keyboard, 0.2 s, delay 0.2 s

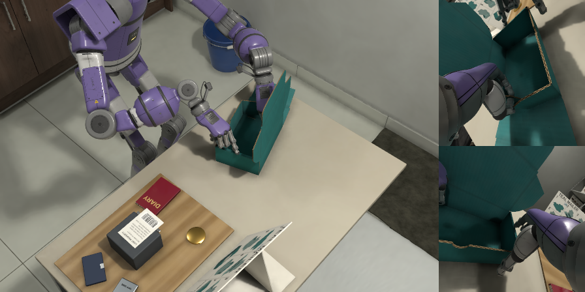R -19 1369 1105, 16 97 -16, 69 -23 -69, 72, tips 15 -12 123, 16 106 124, 6 43 74, -10 40 66. L 129 1415 1262, 19 98 5, 1 -5 100, 0, tips 11 -33 109, 20 -46 105, 7 -46 63, -10 -44 55. Base. Camera 2246, -2 78 63, 100 3 0

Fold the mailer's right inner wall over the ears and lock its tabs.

R> a1 f4 s1 x3 L> index 0 0 -2
